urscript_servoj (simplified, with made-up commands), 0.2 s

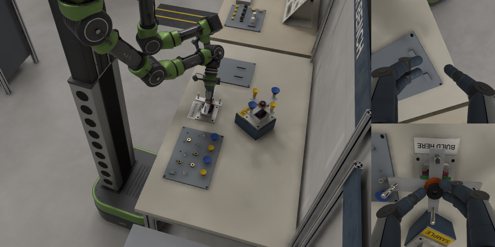R joints -57 28 58 -29 -113 -49, 389 172 121, 0 0 -100, -20 98 0, 23, tips 0 -20 145, 12 18 146, -12 23 147. L joints 46 -9 104 -40 -105 -81, 246 489 120, 0 0 -100, -89 46 0, 36, tips 0 27 145, 12 -26 147, -12 -26 146. Torso joints 841. Base. Camera 709 -1020 1374, -22 61 -76, 94 35 1
right: servoj([-1.0014, 0.4851, 1.0064, -0.5081, -1.9808, -0.8614])
right: rq_move(208)
right: set_thumb([0.000, -0.020, 0.145])
right: set_index([0.012, 0.018, 0.146])
right: set_middle([-0.012, 0.023, 0.147])
left: servoj([0.7958, -0.1509, 1.8225, -0.6962, -1.8334, -1.4085])
left: rq_move(182)
left: set_thumb([0.000, 0.027, 0.145])
left: set_index([0.012, -0.026, 0.147])
left: set_middle([-0.012, -0.026, 0.146])
set_torso([0.841])
set_base([0.000, 0.000, 0.0000])

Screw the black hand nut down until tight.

right: servoj([-1.0380, 0.3713, 1.2113, -0.6795, -1.7586, -1.3662])
right: rq_move(207)
right: set_index([0.012, 0.019, 0.146])
right: set_middle([-0.012, 0.022, 0.147])
left: servoj([0.7960, -0.1524, 1.8249, -0.6962, -1.8335, -1.4090])
left: rq_move(183)
set_base([0.000, 0.000, 0.0003])
